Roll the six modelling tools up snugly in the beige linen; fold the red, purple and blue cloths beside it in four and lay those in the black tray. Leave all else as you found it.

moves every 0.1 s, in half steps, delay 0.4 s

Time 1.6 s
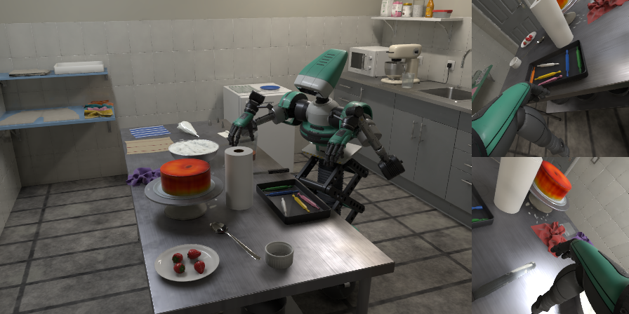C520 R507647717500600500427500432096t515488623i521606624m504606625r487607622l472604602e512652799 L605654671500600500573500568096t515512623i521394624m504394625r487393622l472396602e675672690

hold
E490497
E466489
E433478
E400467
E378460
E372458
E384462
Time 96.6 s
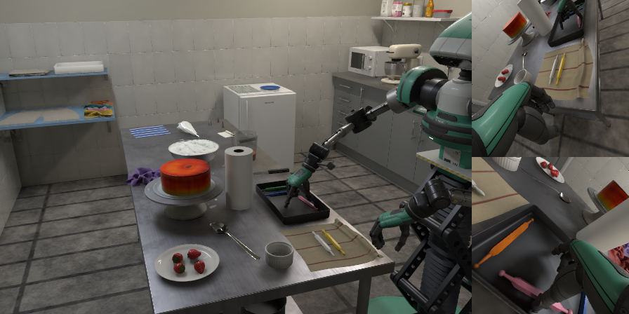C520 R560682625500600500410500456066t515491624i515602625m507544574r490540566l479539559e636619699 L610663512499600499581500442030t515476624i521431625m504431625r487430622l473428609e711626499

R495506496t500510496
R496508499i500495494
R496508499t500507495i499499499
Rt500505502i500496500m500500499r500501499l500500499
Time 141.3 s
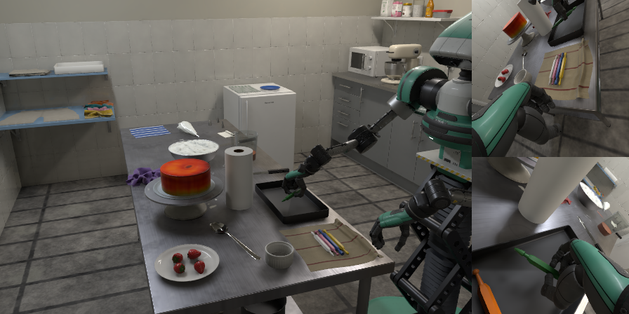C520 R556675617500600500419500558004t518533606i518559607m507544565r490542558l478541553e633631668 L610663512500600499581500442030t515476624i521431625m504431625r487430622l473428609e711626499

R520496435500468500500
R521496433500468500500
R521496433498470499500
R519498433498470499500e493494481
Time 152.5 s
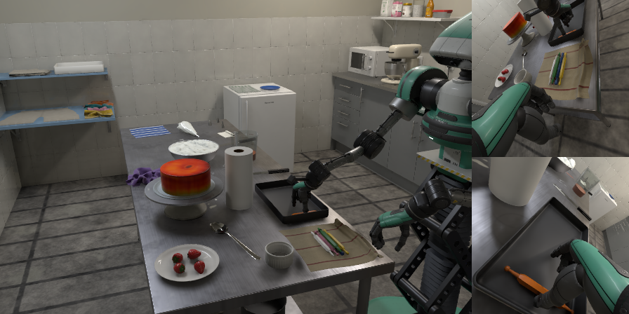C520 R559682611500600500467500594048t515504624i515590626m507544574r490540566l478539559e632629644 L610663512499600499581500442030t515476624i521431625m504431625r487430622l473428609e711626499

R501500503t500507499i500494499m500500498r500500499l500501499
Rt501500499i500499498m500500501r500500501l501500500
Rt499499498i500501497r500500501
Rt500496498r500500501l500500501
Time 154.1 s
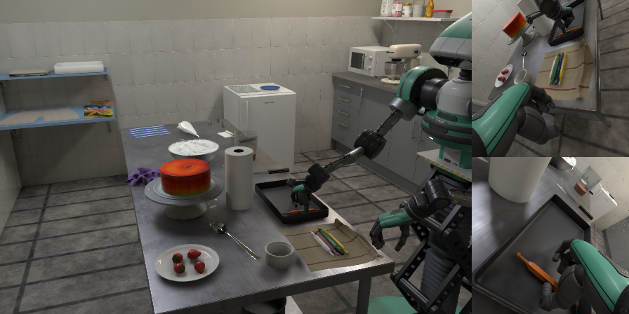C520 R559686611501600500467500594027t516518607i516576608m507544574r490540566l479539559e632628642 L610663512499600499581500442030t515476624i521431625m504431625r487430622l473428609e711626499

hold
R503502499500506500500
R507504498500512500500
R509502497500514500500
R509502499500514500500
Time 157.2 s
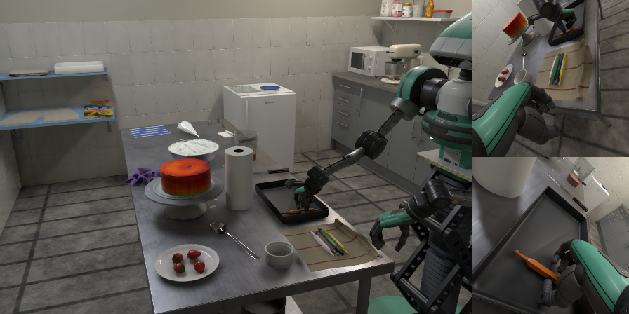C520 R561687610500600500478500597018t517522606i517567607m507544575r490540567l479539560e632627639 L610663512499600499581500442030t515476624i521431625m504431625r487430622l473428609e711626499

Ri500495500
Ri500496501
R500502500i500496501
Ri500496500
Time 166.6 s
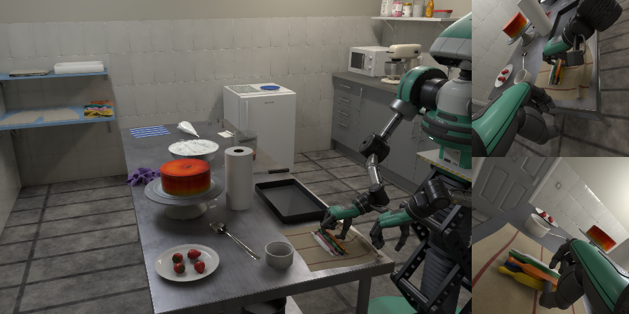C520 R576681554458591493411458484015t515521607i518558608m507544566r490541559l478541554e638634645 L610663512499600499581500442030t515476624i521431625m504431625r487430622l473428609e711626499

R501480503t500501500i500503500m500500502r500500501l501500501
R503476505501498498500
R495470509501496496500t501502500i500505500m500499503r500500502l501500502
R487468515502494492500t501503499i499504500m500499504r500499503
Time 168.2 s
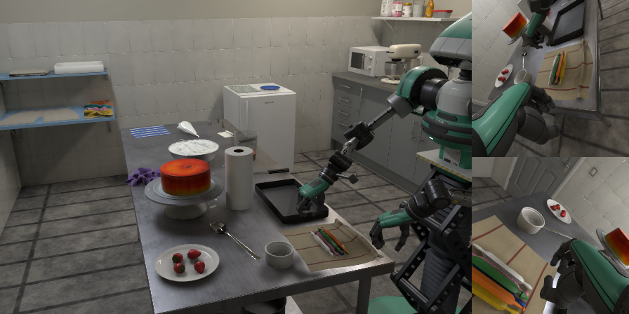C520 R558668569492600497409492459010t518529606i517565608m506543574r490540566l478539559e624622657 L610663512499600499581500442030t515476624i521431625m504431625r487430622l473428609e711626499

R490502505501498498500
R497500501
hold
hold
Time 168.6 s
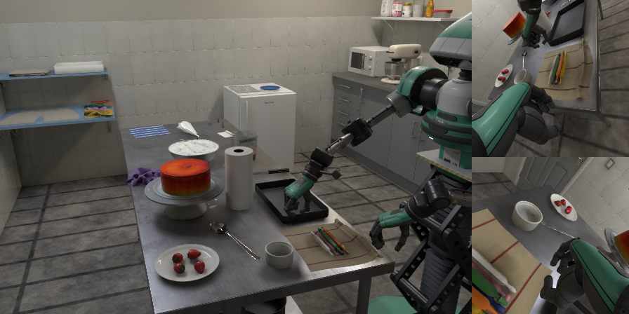C520 R550670572499600499411499453010t518529606i517565608m506543574r490540566l479540560e621618654 L610663512499600499581500442030t515476624i521431625m504431625r487430622l473428609e711626499

R500500500
Rt500497504i499504506m500500504r500500501
Rt500486514i498516515m499502519r500498511l501498505
Rt501472517i500530516m498522541r498513540l501499525
Rt500469512i502533508m498555544r495544553l497523545
Rt499474503i504520501m499553529r497566539l490556539
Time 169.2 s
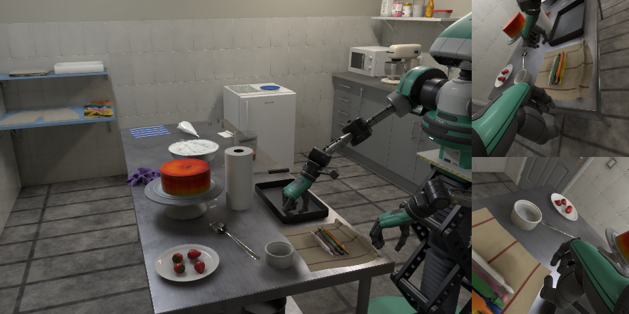C520 R550670572500600500412500453011t518529607i517566610m506543575r490540567l479540560e621618653 L610663512499600499581500442030t515476624i521431625m504431625r487430622l473428609e711626499

Rt498486500i504510499m500536509r500547515l492559518
Rt498493499m500517500r502525500l495541497
Rt498497499m500509500r501510499l500517493
Rr500507499l501507496
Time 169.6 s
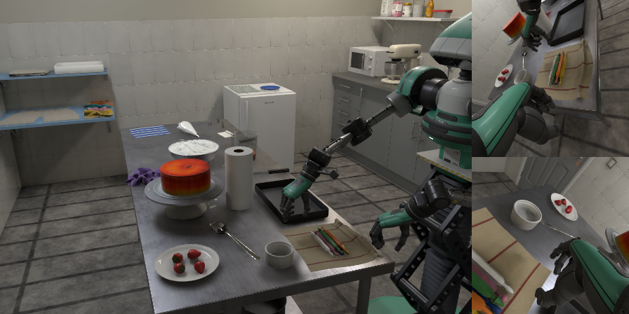C520 R550670572500600499412499453075t518499624i517600625m504579623r487565617l478548598e621618653 L610663512499600499581500442030t515476624i521431625m504431625r487430622l473428609e711626499

Rt499506501i500498501m500496500r500498499l501496502 Lt500498500i500502500m500502500r500502500l500502500
R500500500t500512501i500492501m500490499r500490500l500491504 L493500502500496500500t500496499i500501500m500501500
R498502499t500516501i500489501m500489500r500488500l500490504 L482500503500492500500t500498500i500501500m500502500
R498504499t500513500i500487500m500488500r500488500l500490503 L467502506500488500500t500496500i500501500m500501500
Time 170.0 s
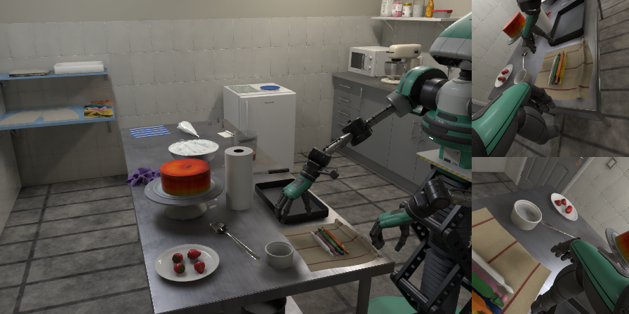C520 R550670572500600499412499453096t516489623i521606624m504605626r488605622l472600605e621618653 L610663512499600499581500442030t515476624i521431625m504431625r487430622l473428609e711626499

R496504499t500512500i500489500m500488500r500489500l500489501 L453502510500482500500t501492498i500504499m500502499
R494504498t500513500i500489500m500488500r500488500l500487500 L439506514500476500500t500501500i500501500m500500501
R494504498t500514500i500488500m500488500r500488500l500489500 L431508514500472500500i500499500m500499500
R494504498t500511500i500489500m500488500r500488500l500489500 L427508513499470502500m500499500
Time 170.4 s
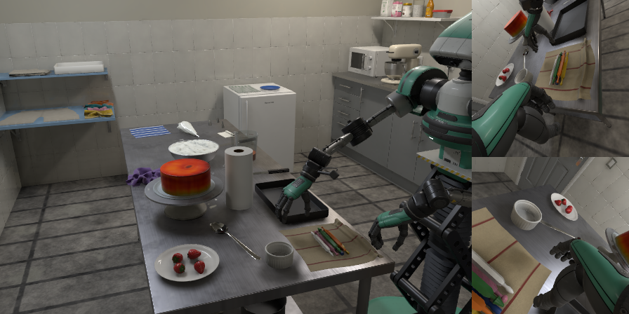C520 R550670572500600499412499453078t515503624i521595626m504595625r488595622l472591608e621618653 L608663513500600499583500445026t515473624i521432625m504432625r487432622l472430609e708627500

R494504498t500509500i500488500m500488500r500488500l500495500 L427508513499470502500
R494504498t500503500r500495500l500499500 L426508515499470502500
R494504498502500501500t500507498i500496499m500498499r500496500l501500500 L426510515497470501500
R494504498t499500500i500498500m500498500r500498500l500498500 L426514515497472501500
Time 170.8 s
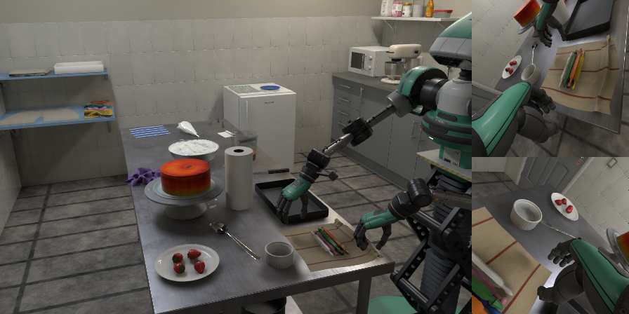C520 R549671571500600500412500453047t515518624i521580625m504580625r488580622l472576609e621618652 L595664515500600500592500460025t515472624i521433625m504433625r487432622l472430609e697629505

R494506498t500501500i500498500m500499500r500496500 L428516515499472502500
R494510500t501511497i500492498m500496499 L432522517499474502500
R494510498t500501500i501498500m500498500 L436526516499476502500
R496512499t500503500i500498500m500499500 L446530512499480502500
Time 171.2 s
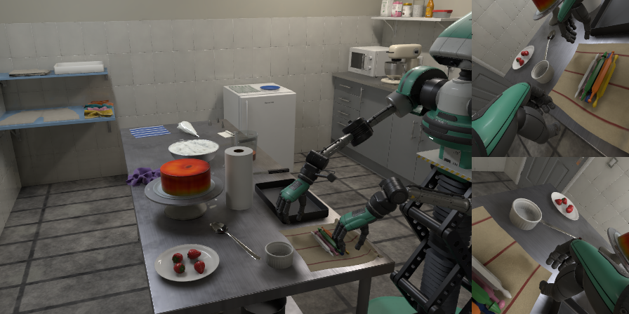C520 R547672571500600500412500453030t515526624i521571625m504571625r488571622l473572609e621617650 L579667518500600500598500481026t515474624i521433625m504432625r487432622l472430609e684629512

R498516499t501509498i500495499m500497499 L455532509499482502500
R498522499t500499500i500500501m500500501 L469534507497488501500
R498522499t500495501i500502501m500500501 L480534504498492499500
R500522500 L489530501
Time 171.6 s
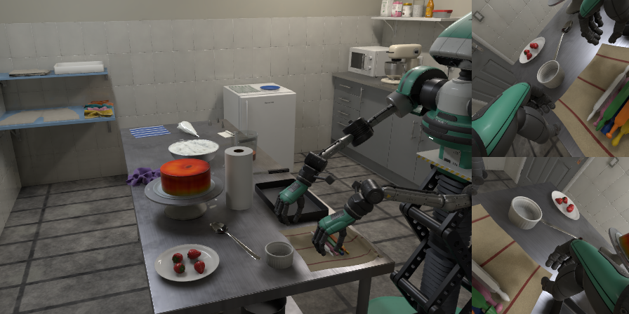C520 R546674571500600500412500453022t515530623i521566625m504568625r488568622l472570609e621617648 L565671521500600500600500498026t515474624i521433625m504432625r487432622l472430609e672627521

R503520497 L496524501499498502500
R503516499 L500516500
R500508500 L502512501
R499504502
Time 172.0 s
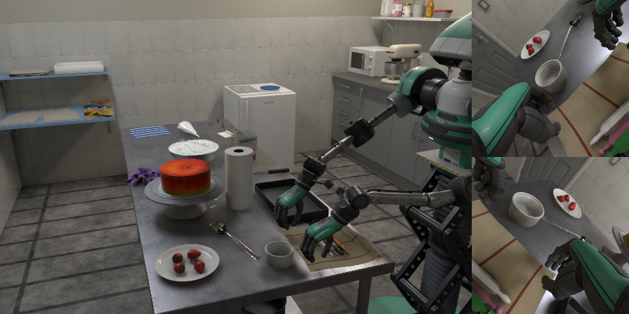C520 R546679571500600500412500453023t515529623i521566625m504568626r488568622l472570609e622618646 L559679523501600500600499506026t515474624i521433625m504432625r487432622l472430609e667626526

hold
hold
hold
L500500500
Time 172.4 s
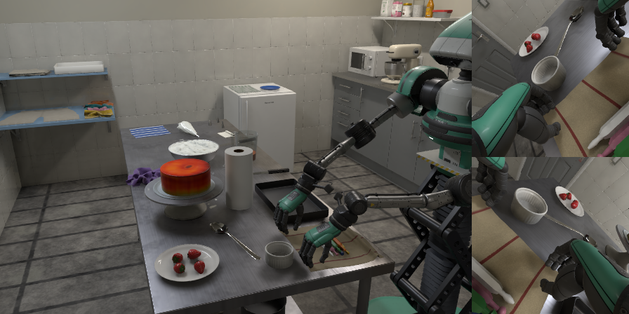C520 R546682570500600500412500453025t515527624i521567626m504567626r488568622l472570609e622618645 L559682523500600499600500507026t515474624i521433625m504432625r487432622l472430609e667626526

R500502500 L500502500
R500504500 L500504500
R500506500 L500506500
R502506501 L500506500
R502506501 L502506501
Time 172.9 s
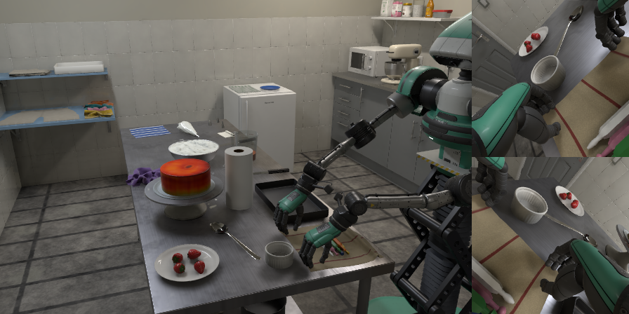C520 R546682570500600500412500453025t515527624i521567626m504567626r488568622l472570609e623618645 L559682523500600499600500507026t515474624i521433625m504432625r487432622l472430609e667626526

R500506500 L502506501
R500508500 L500508500
R500508500501500498500 L500510500
Li500499500r500501500l500502500
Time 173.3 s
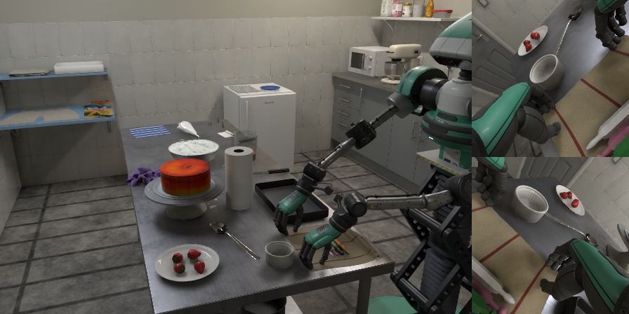C520 R546683570500600500412500453025t515527624i521567626m504567626r488568622l472570609e623619645 L559683523500600499600500507026t515474624i521433625m504432625r487432622l472430609e667626527

Rt500499501 Lt501495499i500501500m500501500r500504500l500505500
Ri501501500 Lt501492499i500503500
Lt501491499m500502500
Rt500499500 Lr500502500
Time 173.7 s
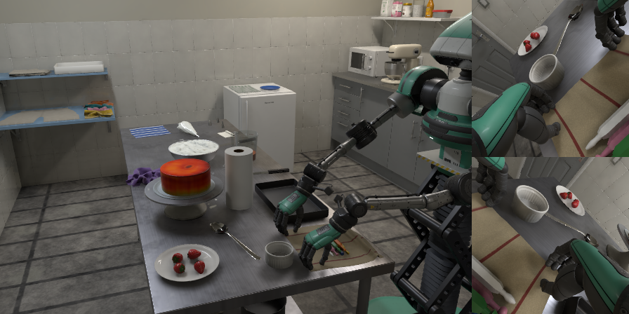C520 R546683570499600500412500453025t515527624i521567625m504567625r488568622l472570609e623618644 L559684523500600499600501507026t515473624i521433625m504432625r487433622l472430609e667626527

Ri500501500 Lt500499500i500501500r500502500l500502500
Rt500498500m500501500 Lt500501500m500501500r500503500l500503500
Rt500502500i500498500m500498500r500497500l500497500 Li500501500m500501500
Rt500504500i500496500m500495500r500495500l500495500 Lt500496499i500503500m500502500
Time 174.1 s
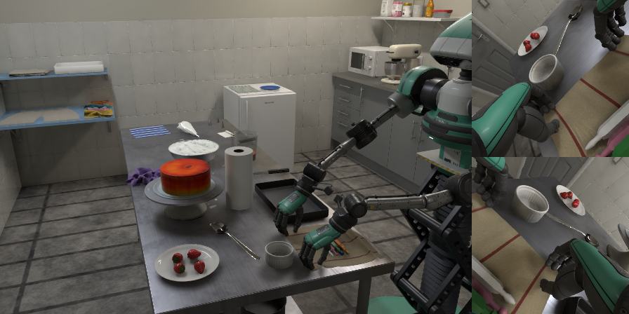C520 R546683570500600500412500453025t515527625i521567625m504567625r488568622l472570609e623618644 L559684523499600499600501507016t516466623i521435625m504434625r487436622l472435609e667626527

Rr500495500l500495500 Lt500495499m500502500
Rt500505500i500496500m500495500r500495500l501495500 Lt500495499i500503500
Rt500505500i500496500m500495500r500495500l501495500 Lt500496499m500502500r500501500l500501500
Rt500505500i500496500m500495500r500495500l500495500 L501510498i500502500m500502500r500502500l500502500
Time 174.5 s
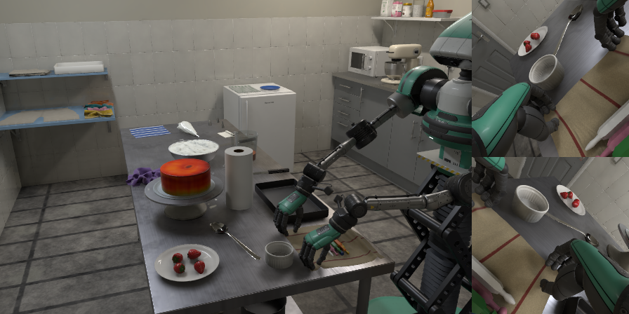C520 R546683570500600500412500453024t515527624i521566625m504566625r488566622l472569609e623618644 L559684523499600499600501507015t516466623i521436624m504436624r488439622l472437609e667626527

Rt500506500i500496500m500495500r500495500l500495500 Lt500498500i500502500m500502500
Rt500506500i500496500m500495500r500495500l500495500 Lt500498500r500502500
Rt500507499i500496500m500495500r500494500l500495500 L503510499i500501500m500501500l500501500
Rt500508499i500495500m500495500r500494500l500495500 Lt500498500i500501500m500501500r500502500l500502500
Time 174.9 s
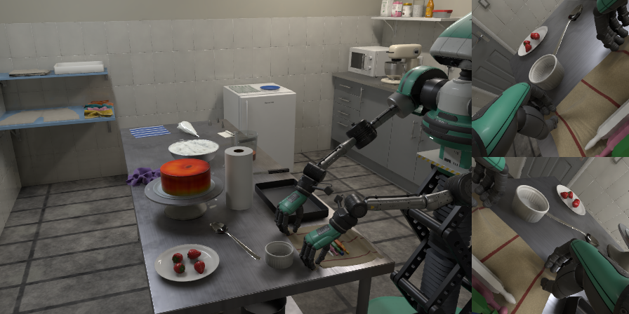C520 R546683570500600500412500453015t515530625i521561625m504559625r488559622l473562609e623618644 L559684523499600499600501507006t516460622i521440624m504438624r488440622l472438609e667626527

Rt500507499i500495500m500495500r500494500l500495500 Lm500501500
Rt500506500i500495500m500495500r500495500l500494500 Li500501500m500501500
Rt500506500i500495500m500495500 Lt500498499m500501500r500501500l500501500
Rt500502500i500494499m500499500 Lr500501500l500501500
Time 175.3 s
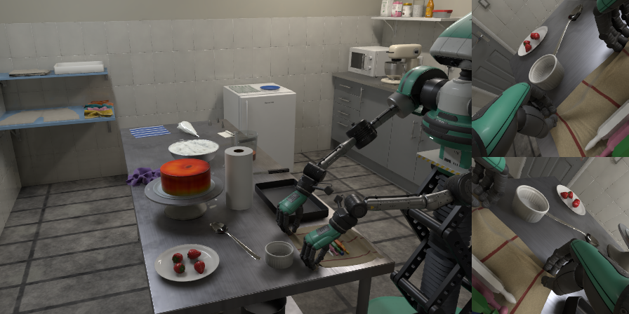C520 R546683570500600500412500453004t515535625i521556625m504553625r488553622l472556609e623618644 L559684523499600499600501507002t516458622i521443624m504440624r488442622l472440609e667626527

Rt501506498i499497499m500498499
Rt501511496i499495498m500496498 L501510498t500499500r500501500
Rt501516495i499494498m500495498
Ri499494498 Lm500500501
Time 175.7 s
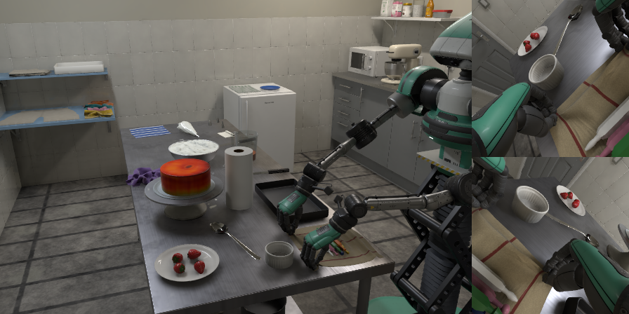C520 R546683570500600500412500453000t515538626i522552626m504550626r488547622l472549609e623618644 L559684523499600499600501507000t516457621i521444623m504442624r488444622l472442609e667626527

L503510497i500500501l500501500
Rt502516495 Lm500501501
Lt500498499i500501500r500501500
Lm500501500l500501500
Rt503521492i499490496m501494497 Lt501493498i500504499m500502500
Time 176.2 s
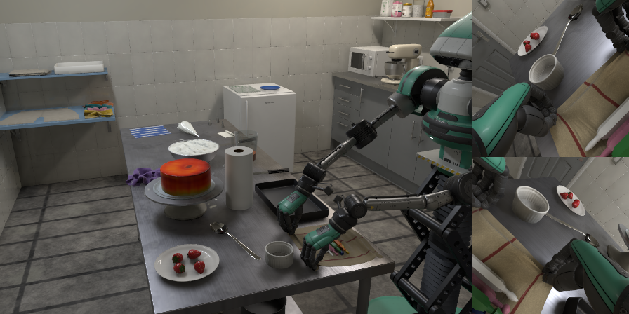C520 R546683570500600500412500453000t514539625i521551626m503549626r488547622l472549609e623618644 L559684523499600500600501507000t516456622i521445624m504443624r488445622l472443609e667626527

Rt504531486i499485493m501491495 Lt502483492i499509496m500504498r500501500
Rt505537481i498481491m502489494 Lt503478489i499513495m500505498
Lt503478489m500505498r500501500l501501500
Rm503490495 Lt504480489
Li499514494m500505498r500501500l500502500
Lt504481489i499515494r500502500
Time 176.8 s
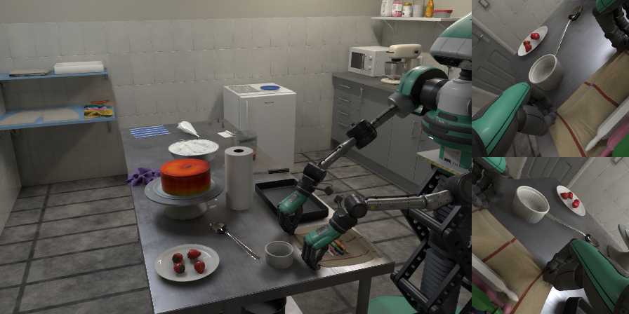C520 R546683570500600500412500453000t513540625i519551626m502548625r488547622l472549609e623618643 L559684523499600500600501507000t515452620i521445624m504446623r488446622l472444609e667626527

Rt504534482
Lm501505498
Lt504481490
Rt504534482
R501506503 L503510499l500501500
R503502503 L503506499t504480489m500506497r500501500
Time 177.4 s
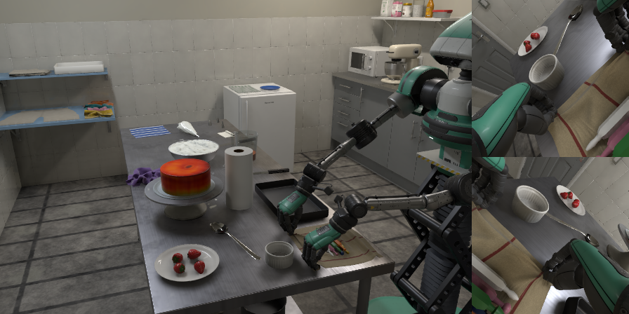C520 R546683570500600500412500453000t515542624i523552626m502547625r488547622l472549609e623618644 L559684523499600500600501507000t515450620i522445624m504447623r488448622l472446609e667626527

R503496503 L504502499i498515494
R505490504 L508496502
R507484504 L510488503i497516493
R509482505 L511482504m501506498l501501500
R511482505i496479490 L513480504i498517493
R511482505 L511482504
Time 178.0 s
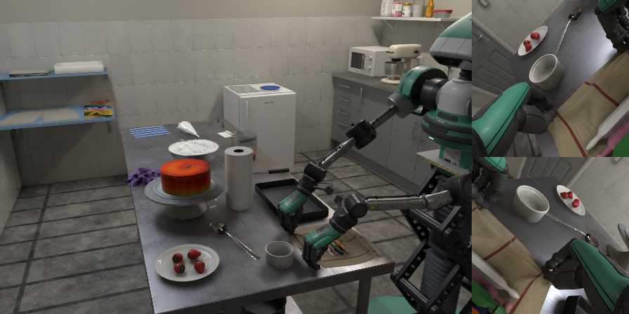C520 R547682570500600500412500453000t515543624i523552626m502547625r488547622l472549609e623619646 L559684523499600499600501507000t515449620i522445625m504448623r488449622l472447609e668627527

R498502499 L498504499t505480489r500501500
Li502519492r500499500l500499500
hold
Lr500499500
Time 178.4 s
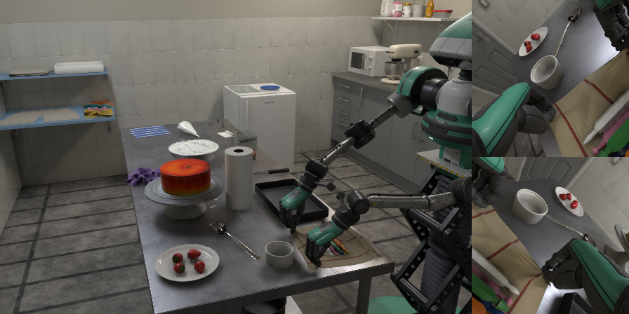C520 R548679571500600500411500453000t515544624i522553626m502547625r488547622l472549609e623620649 L562680524500600499600500507000t514449620i518443625m504448624r488449622l473448609e670628525

hold
hold
hold
hold
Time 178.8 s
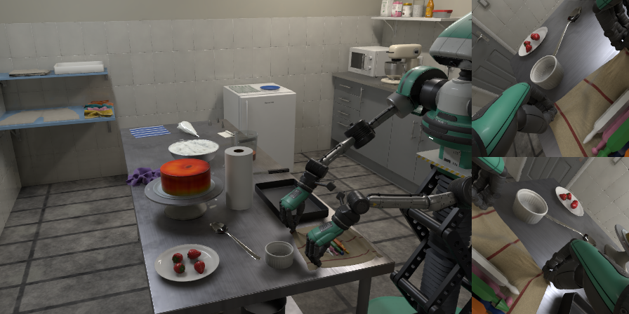C520 R548680571500600501412501453000t515544624i522553626m502547625r488547622l472549609e623619648 L561681523500600499600500507000t515449620i522445625m504448624r488449622l473447609e669628526

hold
hold
hold
hold
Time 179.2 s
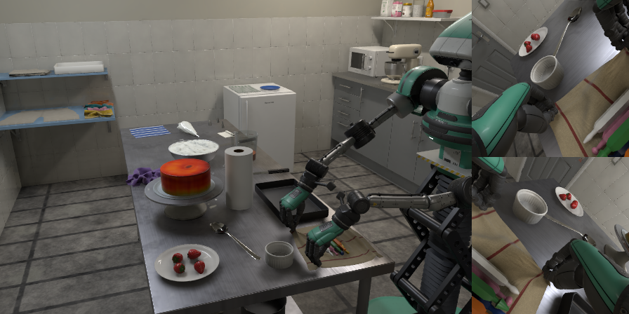C520 R548680571500600500412500453000t515544624i522553626m502547625r488547622l472549609e623619648 L561681523500600499600500507000t515449620i523446625m504448624r488449622l473447609e669628526

Lt504482490i497516493
Lt502496497i498506496m500498499r499493501l499493501
Lt500518504i500491500m500485502r500483501l498486501
Lt501526505i500484501m500479502r500480500l499482500
Lt500528504i500487500m500484501l500488500
Li499490500m500492500r500493499l501491499
Lt500508500
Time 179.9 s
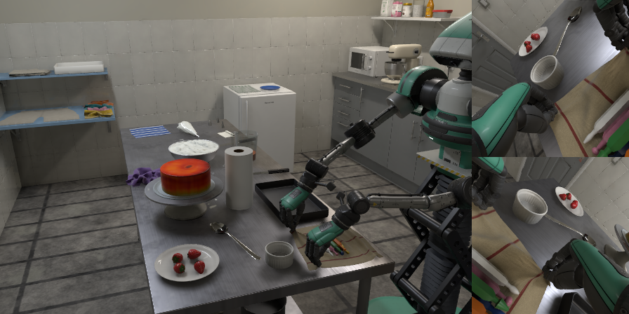C520 R548680571500600501412500453000t515544624i522553626m502547625r488547622l472549609e623619648 L561681523500600499600500507000t515450620i521444625m504447624r487445622l472443610e669628526

hold
hold
hold
hold
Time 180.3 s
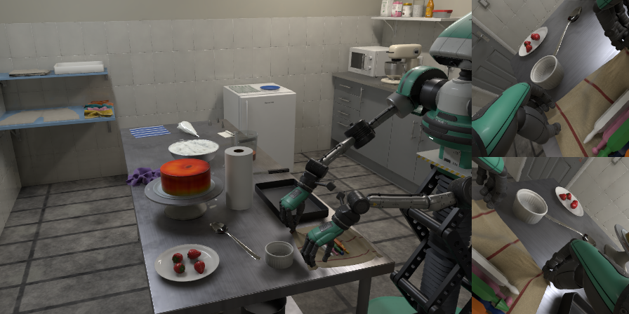C520 R548680571500600501412500453000t515544624i522553626m502547625r488547622l472549609e623619648 L561681523500600499600500507034t515477624i521429625m504428625r487427622l472427609e669628526

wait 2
L498504499501500504500
L498508499500500506500
hold
L500502500
hold
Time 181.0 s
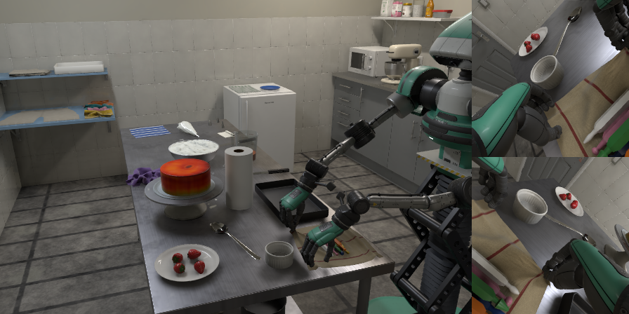C520 R548680571500600501412500453000t515544624i522553626m502547625r488547622l472549609e623619648 L561681523500600499600500507037t515480624i521428625m504428625r487427622l472425609e670628526

hold
hold
L500502500
L500506500
L500508500
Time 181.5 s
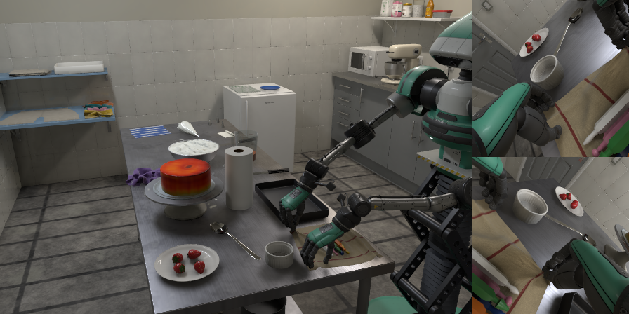C520 R548680571500600500412500453000t515544624i522553626m502547625r488547622l472549609e623619648 L560683523497600499600503507037t515480624i521428625m504427625r487427622l472425609e670629526

L499508502
L500508500
L502510501t500499500
hold
hold
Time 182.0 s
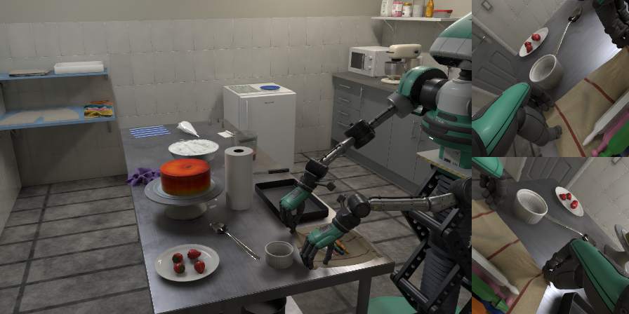C520 R548680571500600500412500453000t515544624i522553626m502547625r488547622l472549609e623619648 L560683523497600499600503507037t515480624i521428625m504427625r487427622l472425609e670628526

Lt501499500
hold
Lt501498500
hold
hold
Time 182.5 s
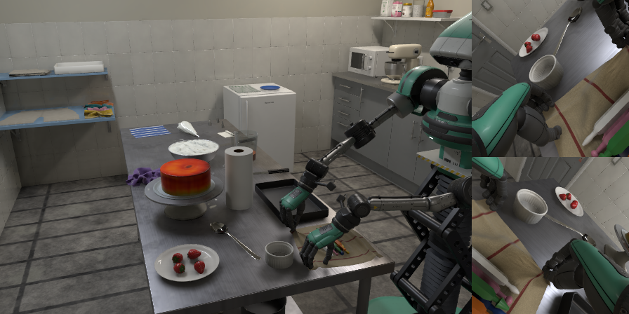C520 R548680571500600500412500453000t515544624i522553626m502547625r488547622l472549609e623619648 L560683523497600499600503507037t514480624i521428625m504427625r487427622l472425609e670628526

Lt501495500i500504500m500505500r500505500l501506500
L504510499
Li500504500m500505500r500505500l500506500
L506510500t501495500i500504500m500505500r500505500l500505500
L506510500i500504500m500505500r500505500l500505500
L506510500t501495500i500504500m500506500r500505500l500505500
L506510500t501495500i500504500m500506500r500505500l500504500
L506510500i500504500m500506500r500505500l500504500
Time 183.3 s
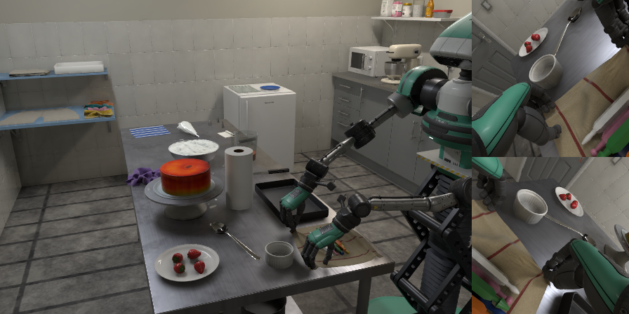C520 R548680571500600500412500453000t515544624i522553626m502547625r488547622l472549609e623619648 L561683523497600499600503507030t514477624i521432625m504433625r487432622l472432609e670629526

L506510500t500495500i500504500m500506500r500506500l500504500
Lt500495500i500505500m500506500r500506500l500504500
L506510500t500495500i500505500m500506500r500506500l500505500
L506510500t500494500i500505500m500506500r500506500l500505500
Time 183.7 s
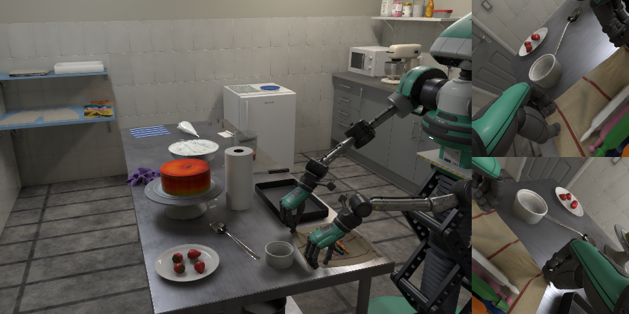C520 R548680571500600500412500453000t515544624i522553626m502547625r488547622l472549609e623619648 L562683524497600499600503507019t515473624i521437625m504440626r487439622l472438609e672629525

L506510500t500494500i500505500m500506500r500506500l500505500
L504510499t500494500i500505500m500505499r500506500l500505500
L504510499t501493500i500505500l500505500
Lt501493499i500505499l501504500
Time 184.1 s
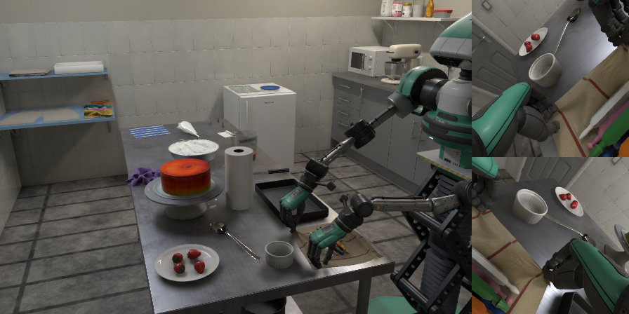C520 R548680571500600500412500453000t515544624i522553626m502547625r488547622l472549609e623619648 L563683524497600499600503507007t515468625i521443625m504448626r487447622l472444609e673630525

Lt501492499i500506499
L501510498t500492499
Lt500492499
Li500502500
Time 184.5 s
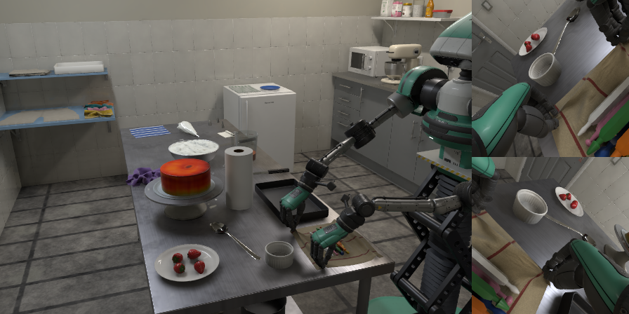C520 R548679571500600500412500453000t515544624i522553626m502547625r488547622l472549609e623619648 L564683524497600499600503507000t514464625i521449626m504453625r487453622l472450609e673631525

L501510498t501490497i499504499m500502500
Lt501486495i499507497m500503499
Lt502484494i499508497m501504498
hold
